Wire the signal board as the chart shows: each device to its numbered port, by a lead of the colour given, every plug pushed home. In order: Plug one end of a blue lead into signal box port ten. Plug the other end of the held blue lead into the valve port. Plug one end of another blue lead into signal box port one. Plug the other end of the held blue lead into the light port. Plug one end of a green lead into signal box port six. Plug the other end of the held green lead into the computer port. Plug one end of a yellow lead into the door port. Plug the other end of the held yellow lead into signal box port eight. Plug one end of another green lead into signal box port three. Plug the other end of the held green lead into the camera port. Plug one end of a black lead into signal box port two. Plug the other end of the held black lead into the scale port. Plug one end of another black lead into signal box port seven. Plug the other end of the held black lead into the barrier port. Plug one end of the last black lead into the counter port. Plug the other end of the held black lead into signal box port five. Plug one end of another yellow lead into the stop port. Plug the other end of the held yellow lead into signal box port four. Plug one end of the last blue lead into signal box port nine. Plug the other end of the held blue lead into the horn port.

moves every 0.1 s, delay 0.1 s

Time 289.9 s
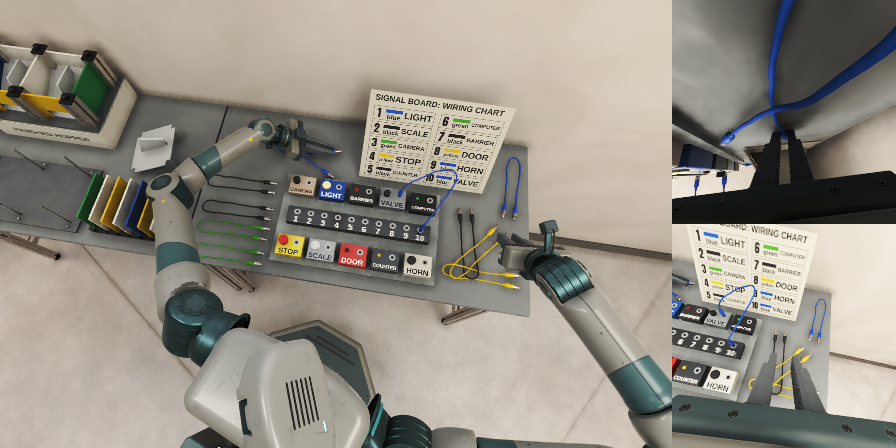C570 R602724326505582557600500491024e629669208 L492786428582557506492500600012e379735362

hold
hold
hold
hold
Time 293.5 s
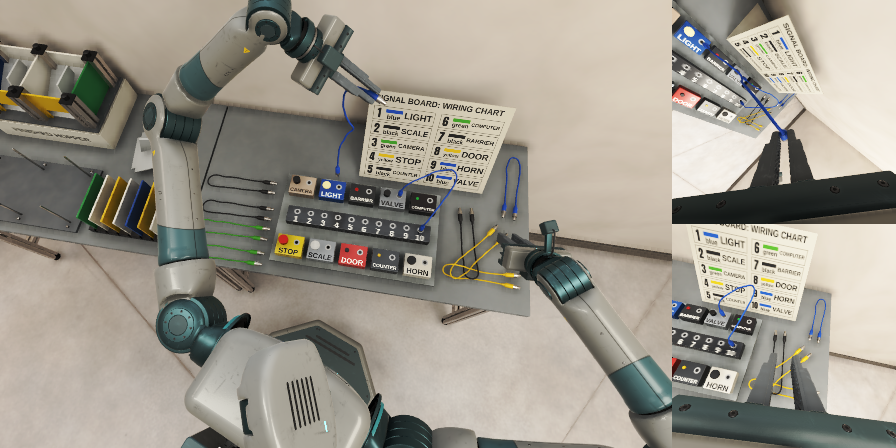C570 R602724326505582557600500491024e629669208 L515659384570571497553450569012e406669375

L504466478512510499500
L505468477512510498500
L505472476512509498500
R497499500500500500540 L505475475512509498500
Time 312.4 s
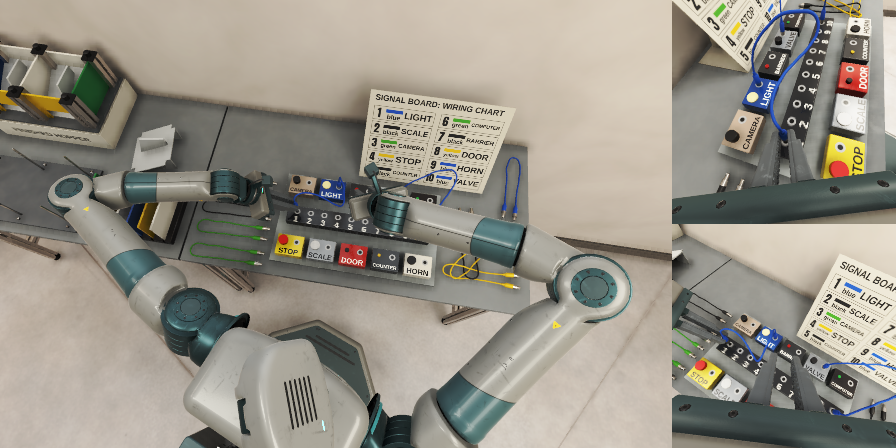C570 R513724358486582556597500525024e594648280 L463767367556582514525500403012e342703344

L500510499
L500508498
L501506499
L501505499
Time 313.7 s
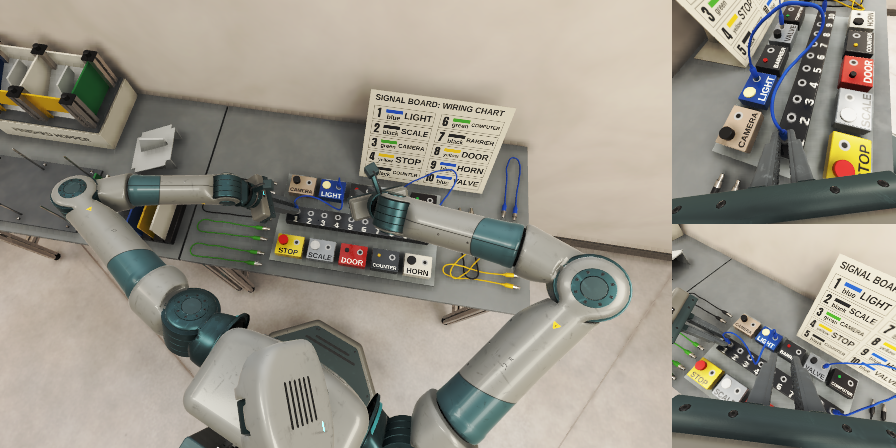C570 R513723358486582556597500525024e594648280 L463772367556581514525500403012e342705344

L500515499
hold
L500510499
hold
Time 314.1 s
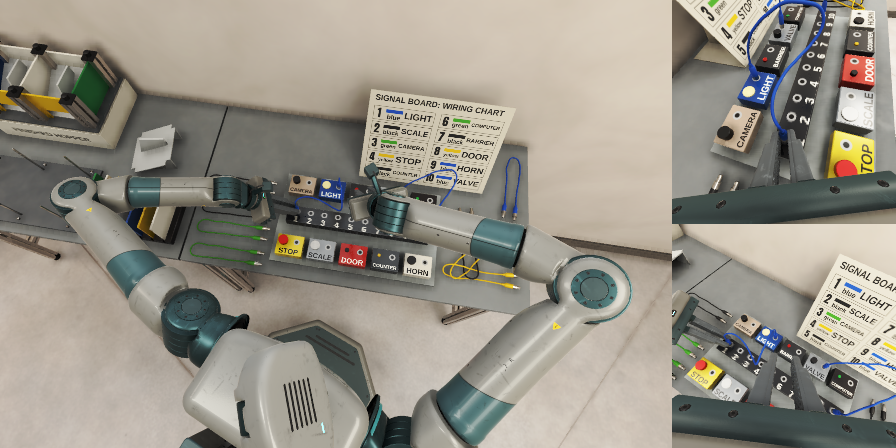C570 R513723358486582556597500525024e594648280 L463773367558580515525500403012e342705343

hold
R501499500 L500503499
L500497499
L500496499
hold
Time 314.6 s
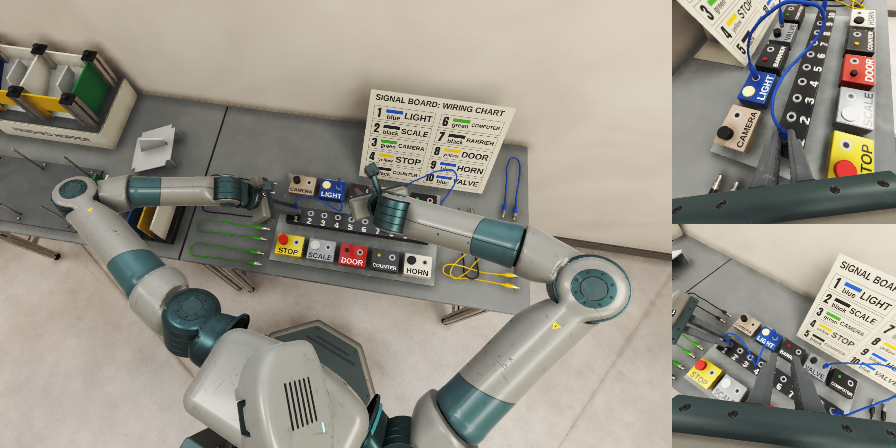C570 R513724359486582556597500525024e594648280 L463773367557581514525499403012e342705343

hold
hold
hold
L499496498501500500500
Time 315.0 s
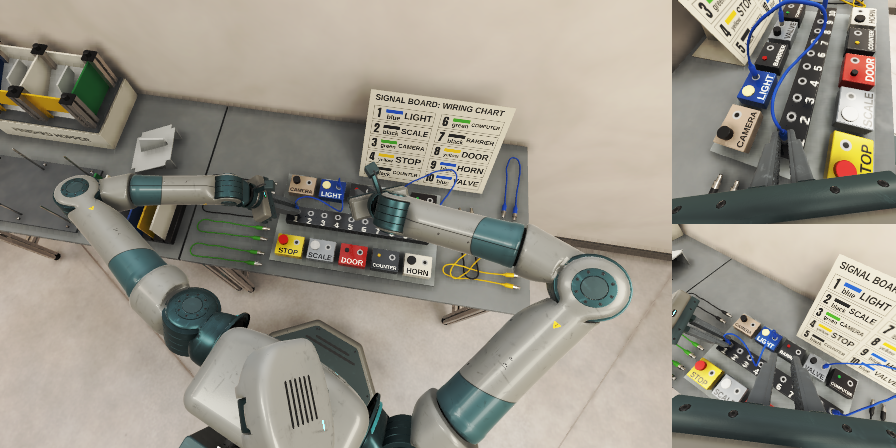C570 R513723359486582556597500525024e594648280 L463773367556582514525499403012e343705344

hold
hold
hold
L499502498
L499507498
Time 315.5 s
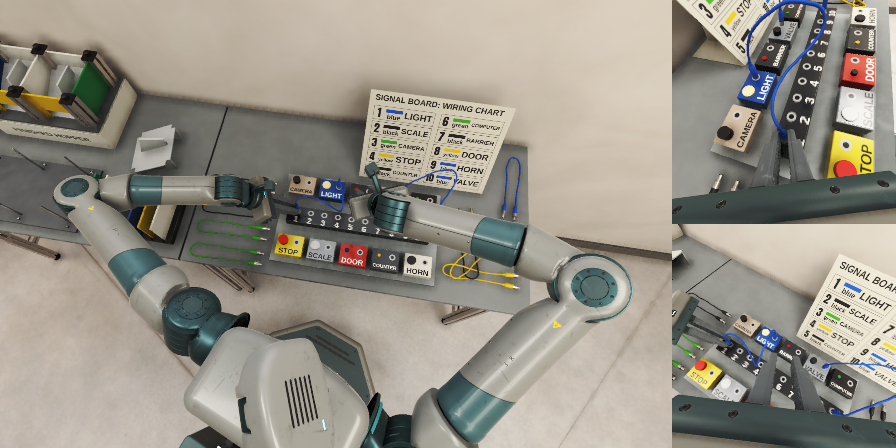C570 R513723359486582556597500525024e594648280 L463773367556582514525500403012e343705344

L499508498
hold
L499504499
L499502499499500502512
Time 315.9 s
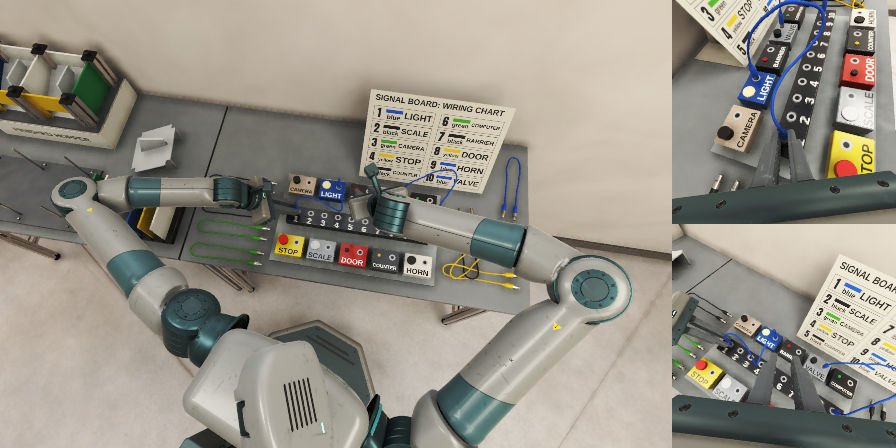C570 R513723358486582556597499525024e594648280 L463773367557580515525501403012e342705343

L499501499
L499499498
L495490496
L489481495
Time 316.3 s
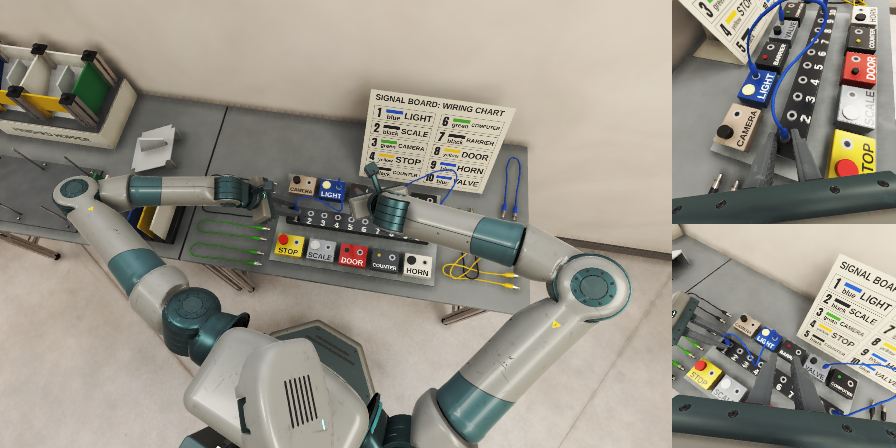C570 R513724359486582555597500525024e594648280 L463774367556581515525500403024e342706344

L479470493499499500500
L473461491496496499503
L471459491487486496500
L475461492478475492500
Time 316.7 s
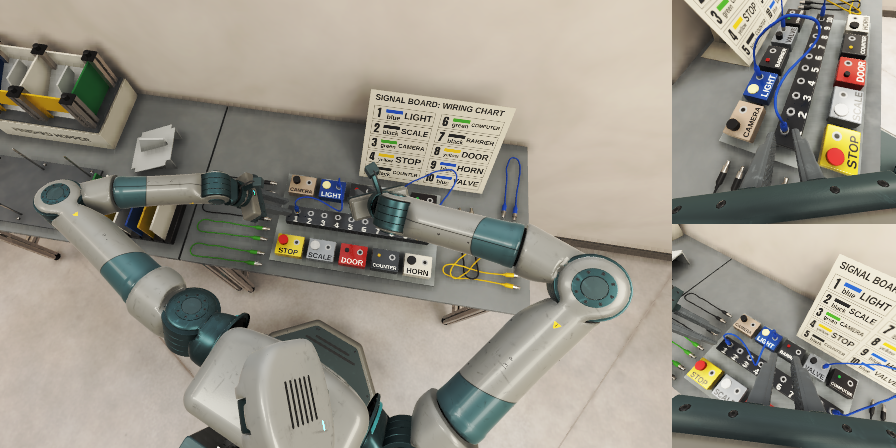C570 R513723359486582556597500525024e594648280 L456764366556582514528498404027e337700338

L480464494470467489500
L483466496466464488500
L486466496464463488500
L488466497463463489500
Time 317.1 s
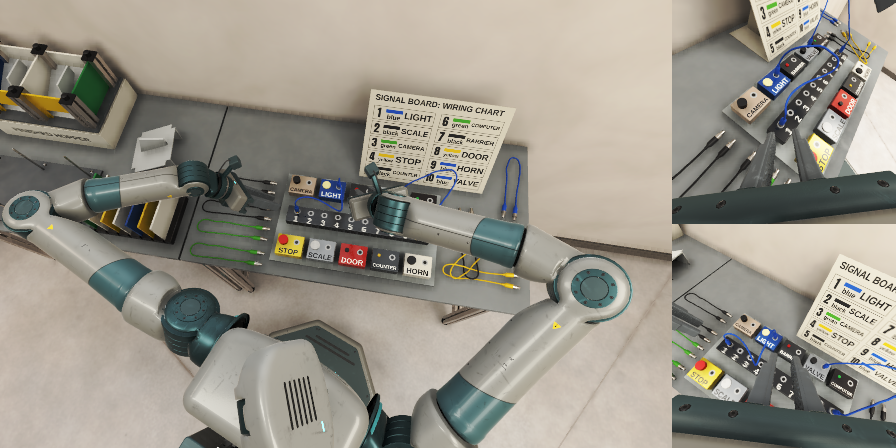C570 R513723358486582556597500525024e594648280 L449753364561579509556465425027e330692328

L488466496463464490500
L487468495462464491500
L482476493461465492500e488492476
L478487491460466492500e487490472
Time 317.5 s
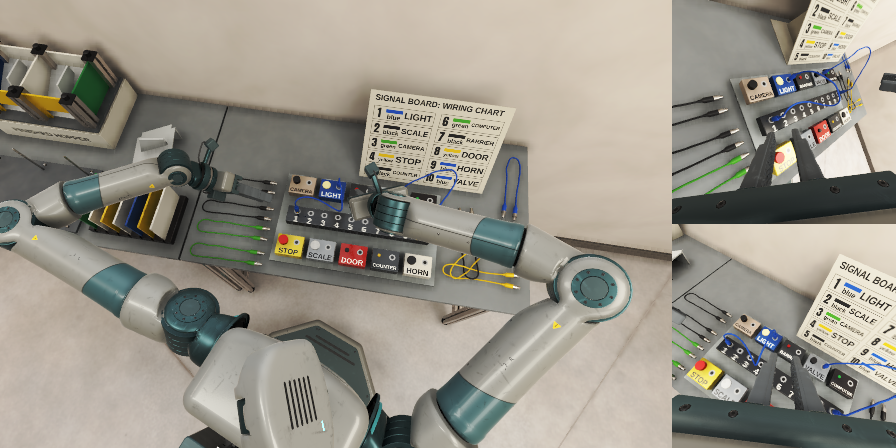C570 R513723359486582556597500525024e594648280 L445743363567574504572436474027e326688321

L476503491460467493500
L476516491459467494500
L479525492458468495500
L483530493458468496500
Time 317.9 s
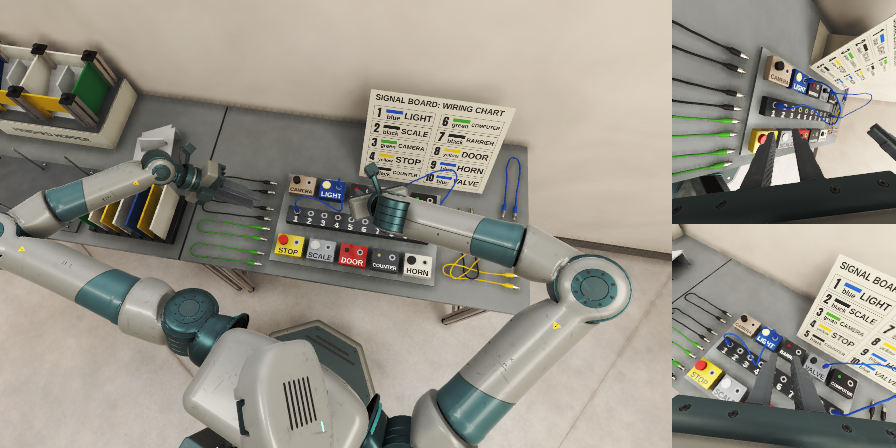C570 R513723358486582556597500525024e594648280 L437744361573569497566432532027e322684312

L486532493457469497500
L488534494457470498500
L490534494456471499500
L491535495457472499500
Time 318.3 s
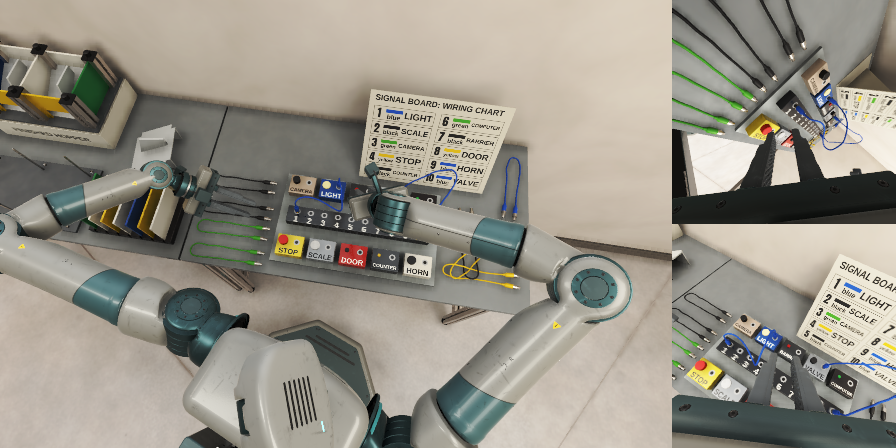C570 R513723359486582556597500525024e594648280 L432754359577563491543458580027e322682310

L492539495463476500500
L493543495471482500500
L494541496482489501500
L495534497
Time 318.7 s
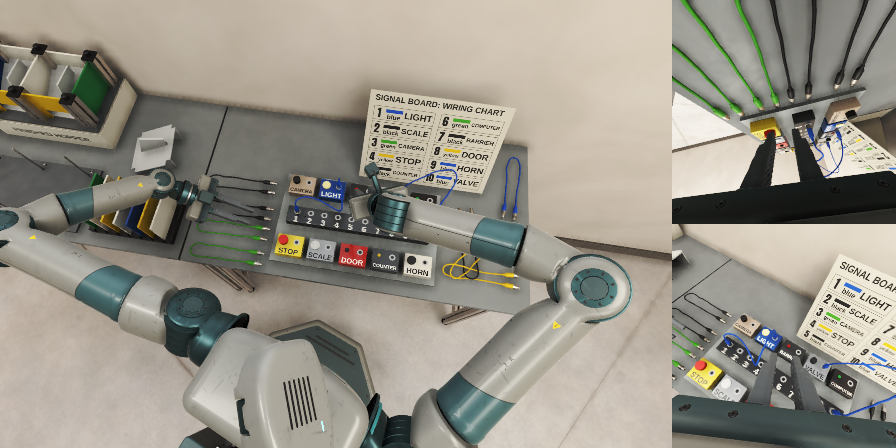C570 R513723359486582556597500525024e594648280 L430767358581558486520495598027e323684314

L496522497
hold
L500503498500500500500
hold
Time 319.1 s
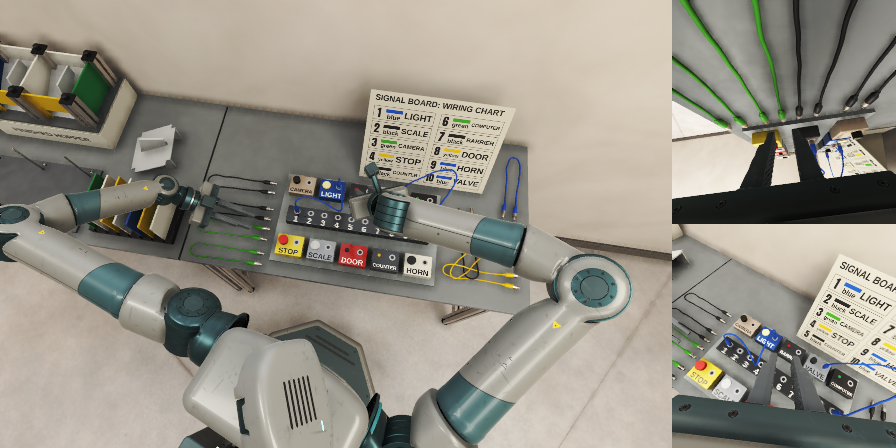C570 R513723359486582556597500525024e595648280 L429775357581557486517500598027e324687318

hold
L500499499
hold
L502501498500499500496
L506505498
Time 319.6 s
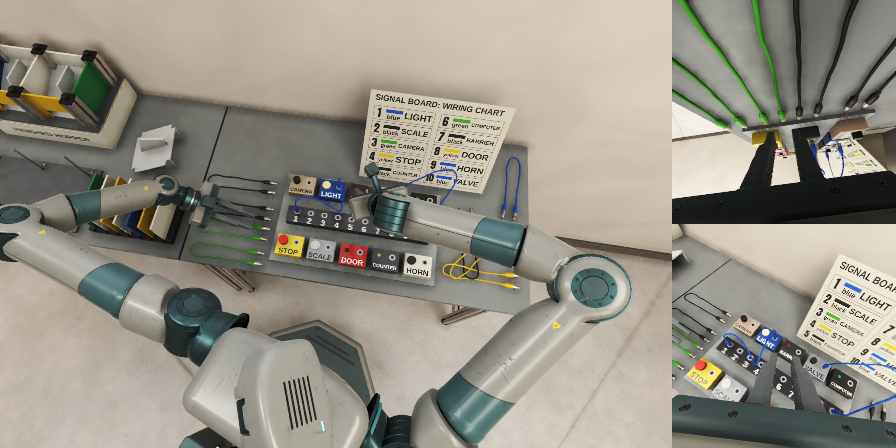C570 R513723359486582556597500525024e595648280 L429775357581557486517500598027e324687318

L510512497500498500500
L513521497500497500500
L513525497
L509524497500498501500
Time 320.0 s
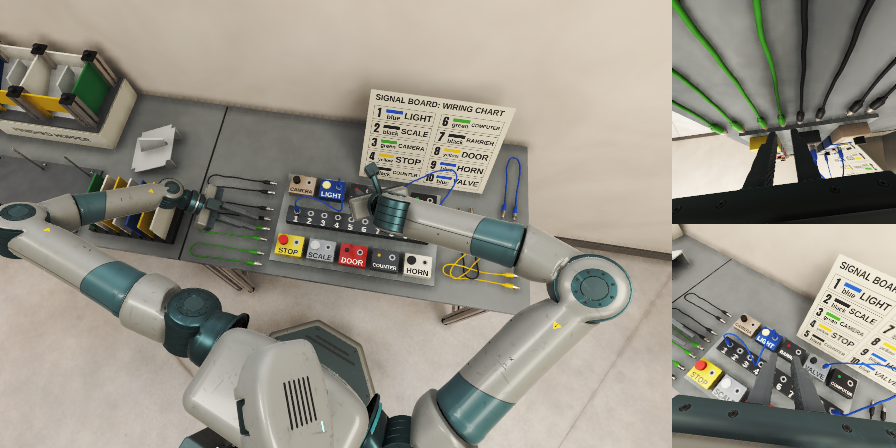C570 R513723358486582556597500525024e595648280 L432779357581557488515500599023e325689320

L504518498
L501512498
L500507499
hold
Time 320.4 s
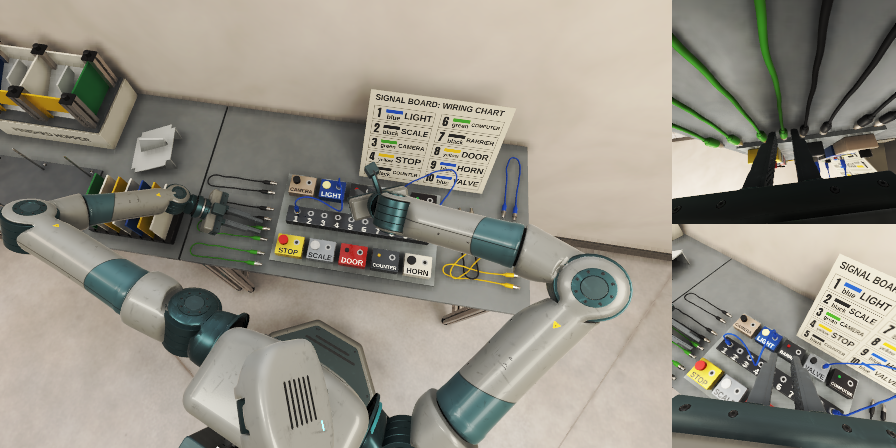C570 R513723359486582556597500525024e594648280 L433786357581557489514500599023e327692323

hold
hold
L500500499500500500477
hold
hold
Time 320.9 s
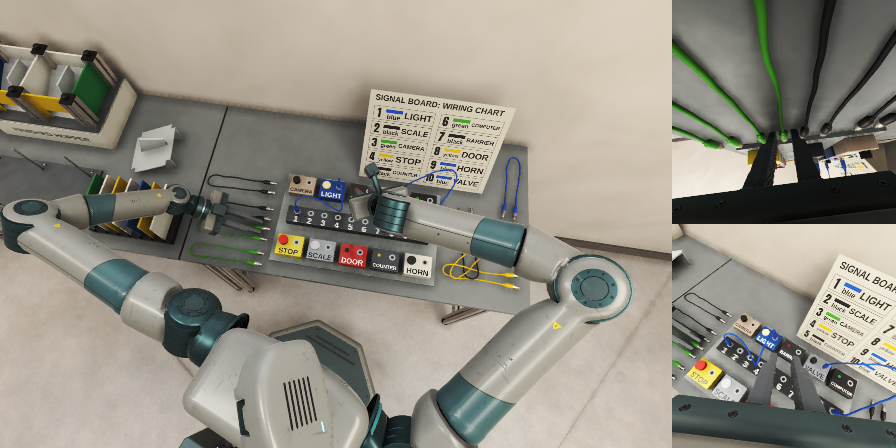C570 R513723358486582556597500525024e594648280 L433786357581557489514500599015e327693324

hold
hold
hold
R501500497500500500540 L501493497
R503500494500500500540 L501483497
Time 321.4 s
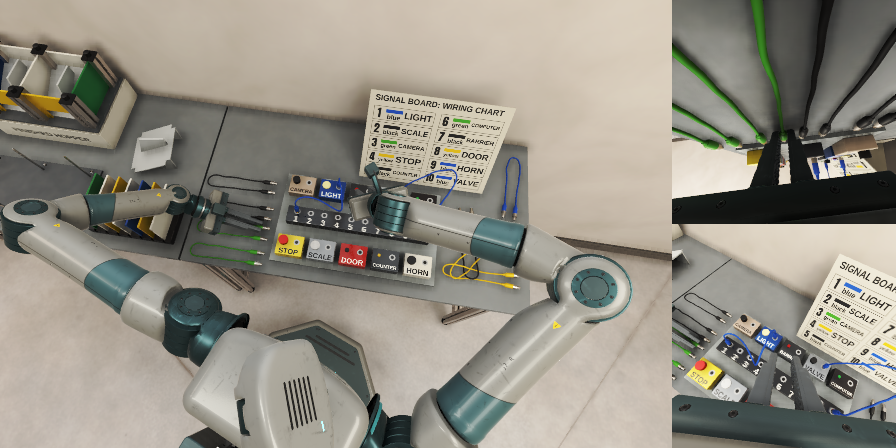C570 R513723358486582556597500525024e594648280 L433786357581557489514500599012e327693324

R505501491500500500540 L502467498
R507501488500499500536 L503454497501500500500
R508502486 L508443494502502500500e490482479
R508502485 L513437490503503501500
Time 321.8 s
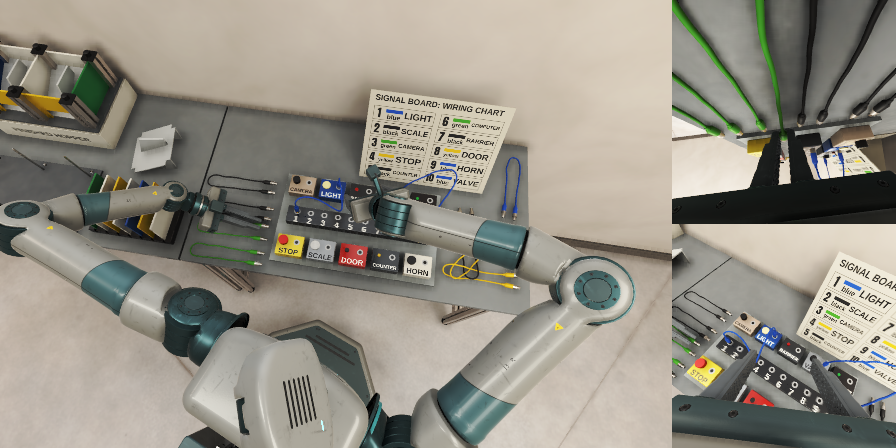C570 R514724357486582555597499525100e596648278 L433778357581558489513500599012e325689320

R508503484 L518434486504506501500
R509502484 L521433482505508502500
R509503484 L523433480506509502500
R509503484 L525434479507510502500
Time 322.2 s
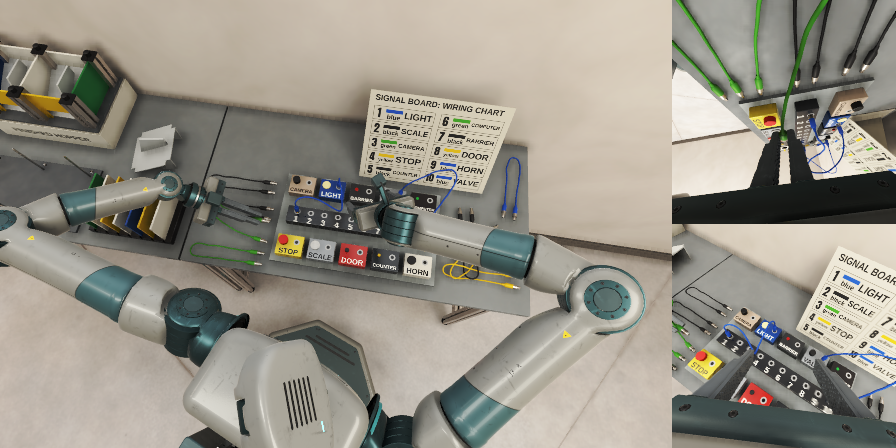C570 R517725352485582555597500526100e599649275 L438758353579560487519496598012e323683314

R509503484500499501500 L525434480508510501500
R509503484 L524434480509510501500
R509502485 L524434480509509501500
R508502486 L524434479509509501500
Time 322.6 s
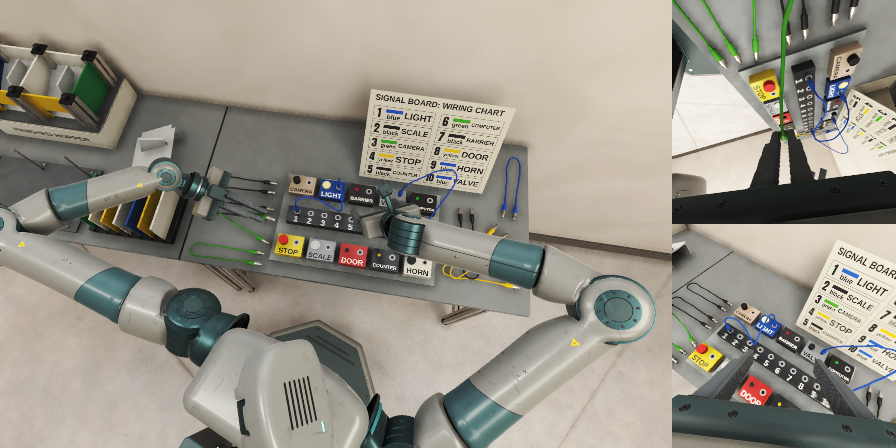C570 R520726347485582555596500527100e603651271 L446736347576563484529489595012e323681314

R506502488 L524434480509509501500
R505501490e504498494 L524434481509509501500
L524434481509509501500
L524434481510509500500
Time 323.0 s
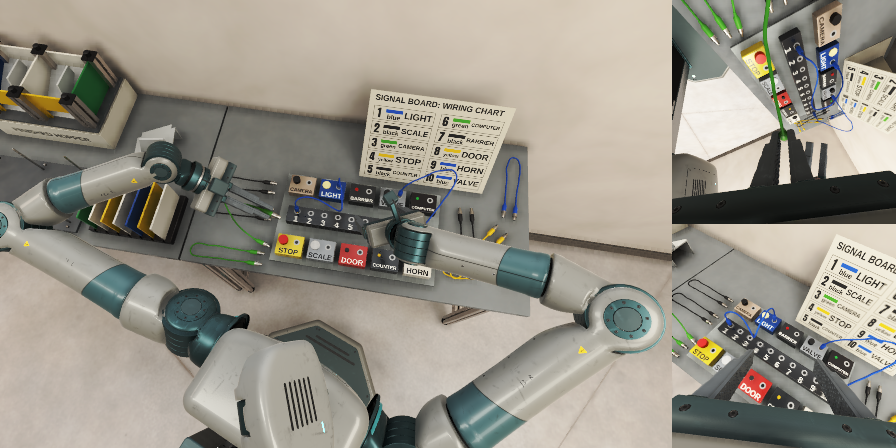C570 R522727344484582555596500527100e606651268 L454715341573566484539480590012e326685322

R501500498e500501500 L521434483510509500500e549520569
L518434485511509500500e555508567
L513435487511509500500
L510436489511509500500
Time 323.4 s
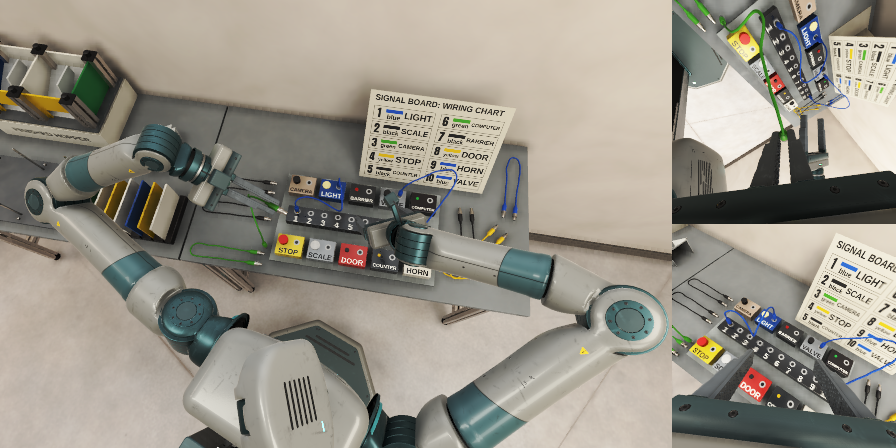C570 R522727343484582555596500527100e606651268 L460694336571568484547470583012e340692342

L508439492511509500500
L507442494512509499500
L509445496512509499500
L512448497512508499500
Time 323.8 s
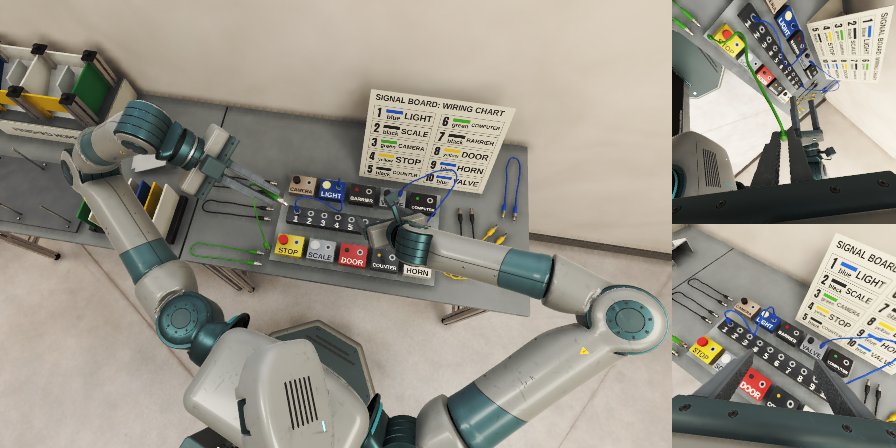C570 R522727343484582555596500527100e606651268 L463675334570570486555460573012e358686358

L515452497512508499500e544466521
L518455498512508498500e542466516
L521459498513508498500
L523462499513508497500
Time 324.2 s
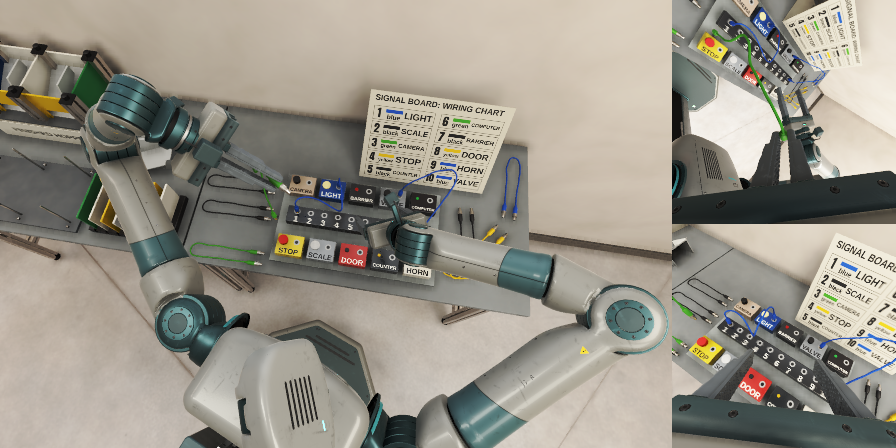C570 R522727343484582555596500527100e606651268 L467659334569571489561451562012e372675365

L527465500513507497500
L530468500512507497500
L532472501512508497500
L533475501512508497500
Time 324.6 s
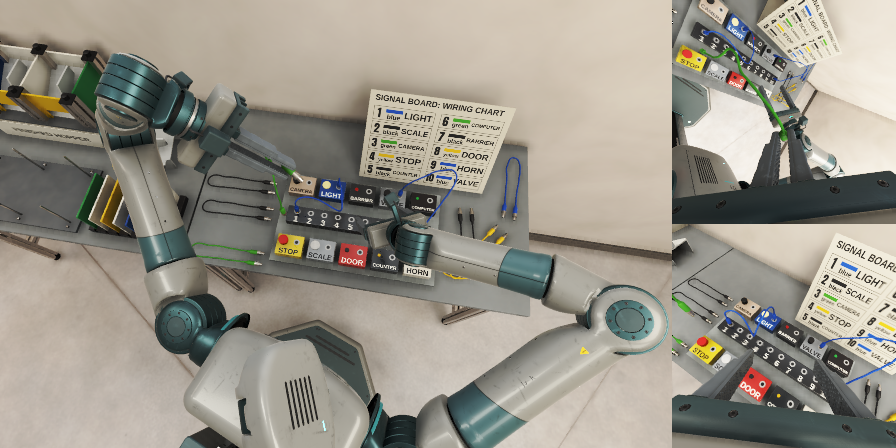C570 R522727343484582555596500527100e606651268 L475647334570571493564441549012e385666369

L534479501512508496500
L534481501512508495500
L534485501512508495500
L534488502511508495500
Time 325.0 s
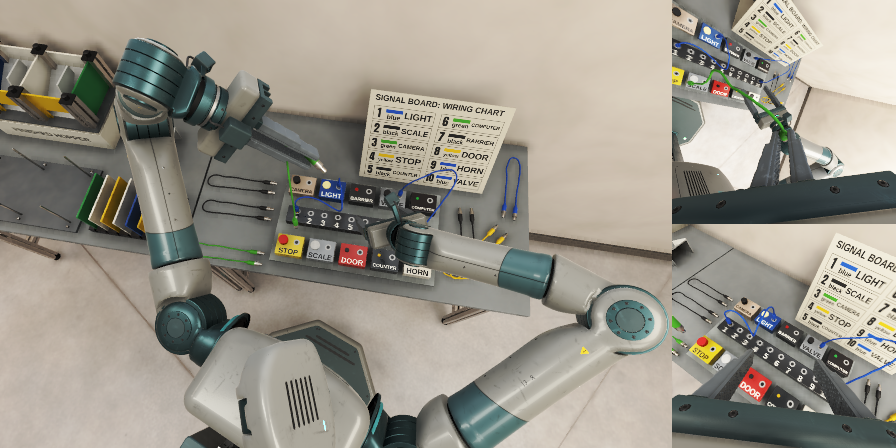C570 R522727343484582555596500527100e606651268 L486640335572569495566433535012e397660371

L534491502511508495500
L534494502511508495500
L533497501510508495500
L533499501510508495500
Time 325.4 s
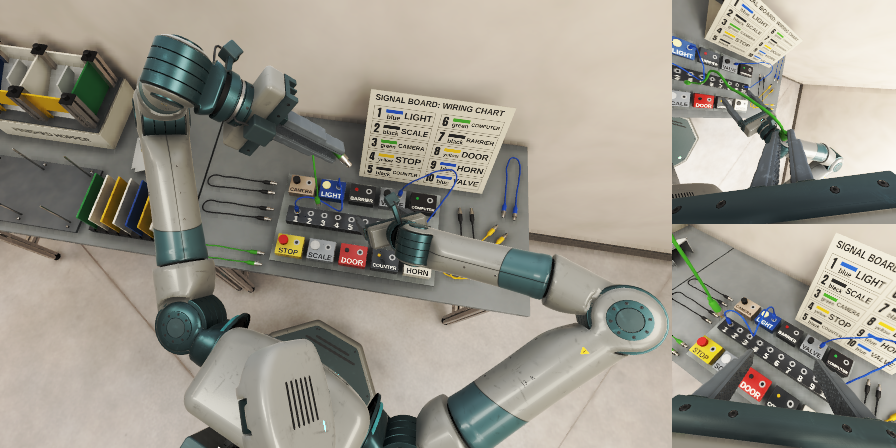C570 R522727343484582555596500527100e606651268 L497637336575566497565426520012e406659372

L534500501510508495500
L534501502509508495500
L533501501509509495500
L532501501508509495500
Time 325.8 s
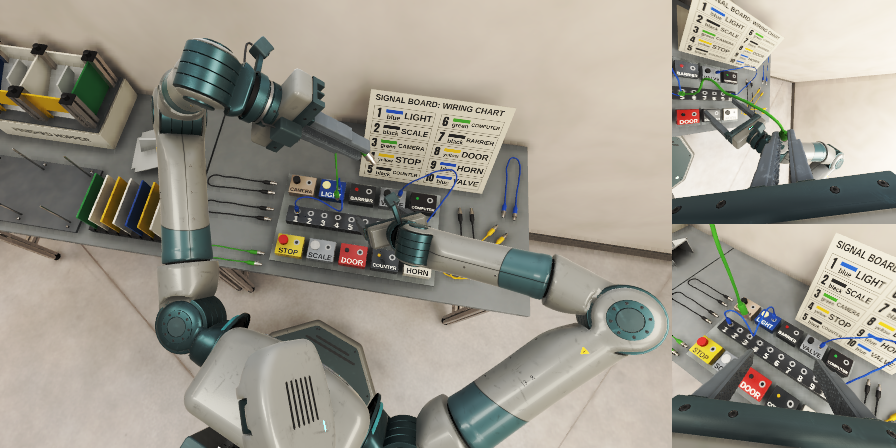C570 R522727343484582555596500527100e606650268 L508637337578562496562422506012e414660374

L530501501508509494500
L527500501508509494500
L524500500508509494500
L521499500507509494500
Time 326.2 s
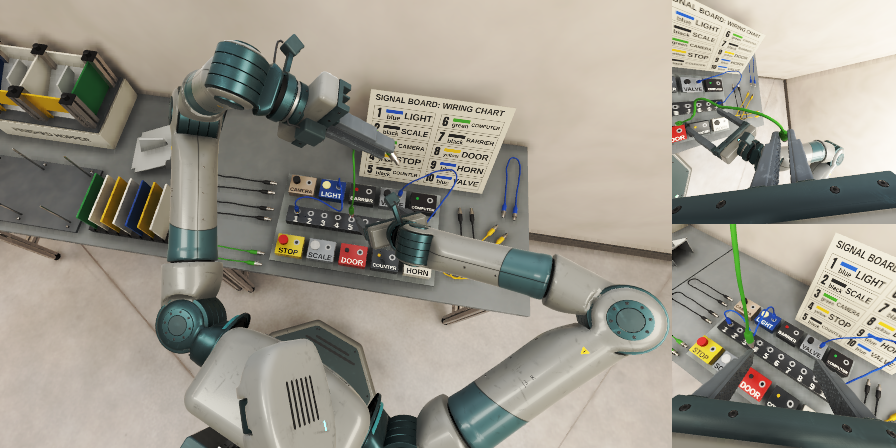C570 R522727343484582555596500527100e606650268 L518638338581558493557418492012e421664375

L518500499506509495500
L515500500506508495500
L511500499505507495500
L509499499504506496500
